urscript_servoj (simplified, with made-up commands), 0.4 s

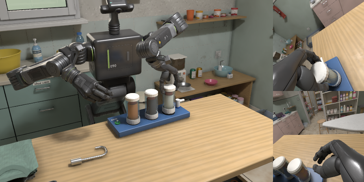R joints 72 67 -50 107 -83 51 -128, 523 -212 185, 0 77 -64, 100 0 0, 6, tips 15 36 124, 24 58 126, 6 58 126, -10 41 66, -22 39 59. L joints 124 1 -118 68 112 -112 155, 509 73 145, 0 0 -100, 17 -99 0, 55, tips 16 -9 124, 24 -79 126, 5 -78 126, -10 -43 56, -22 -42 51. Torso joints 229. Camera 1401 -472 576, -85 37 -39, 41 91 -3
right: servoj([1.2534, 1.1736, -0.8674, 1.8643, -1.4536, 0.8972, -2.2399])
right: rq_move(238)
right: set_thumb([0.015, 0.036, 0.124])
right: set_index([0.024, 0.058, 0.126])
right: set_middle([0.006, 0.058, 0.126])
right: set_ring([-0.010, 0.041, 0.066])
right: set_little([-0.022, 0.039, 0.059])
left: servoj([2.1614, 0.0124, -2.0543, 1.1939, 1.9477, -1.9579, 2.7064])
left: rq_move(110)
left: set_thumb([0.016, -0.009, 0.124])
left: set_index([0.024, -0.079, 0.126])
left: set_middle([0.005, -0.078, 0.126])
left: set_ring([-0.010, -0.043, 0.056])
left: set_little([-0.022, -0.042, 0.051])
set_torso([0.229])

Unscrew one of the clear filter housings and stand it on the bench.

right: servoj([1.2549, 1.1732, -0.8675, 1.8658, -1.4550, 0.8981, -2.2376])
right: set_middle([0.006, 0.058, 0.125])
right: set_ring([-0.010, 0.040, 0.067])
right: set_little([-0.021, 0.039, 0.060])
left: servoj([2.1592, 0.0098, -2.0543, 1.1894, 1.9526, -1.9605, 2.7121])
left: rq_move(28)
left: set_thumb([0.015, 0.003, 0.125])
left: set_index([0.023, -0.097, 0.125])
left: set_middle([0.006, -0.096, 0.125])
left: set_ring([-0.010, -0.041, 0.061])
left: set_little([-0.021, -0.040, 0.056])
